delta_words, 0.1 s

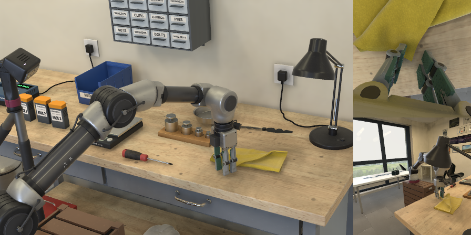R 92 1018 1748, 1 100 0, 50 -1 -86, 32. Camera 1942, -3 43 90, 100 7 0

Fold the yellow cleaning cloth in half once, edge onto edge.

R down 5 tipaway 0
